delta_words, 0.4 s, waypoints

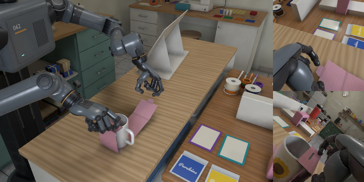R -103 525 568, 31 94 -15, 86 -34 -37, 28, tips 17 16 108, 27 77 109, 6 44 75, -13 40 67. L 42 535 797, -23 85 -48, -92 -34 -17, 21, tips 17 -21 108, 26 -72 109, 6 -44 75, -13 -40 67. Camera 616, 0 54 84, 100 0 0

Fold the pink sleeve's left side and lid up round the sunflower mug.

R left 1 down 2 near 1 ccw 2t500500500i500499500m500500501r500501500 L right 9 down 9 away 14 tipaway 3 ccw 8 tipleft 7 open 1t500500500i499500500m500500500r500500500
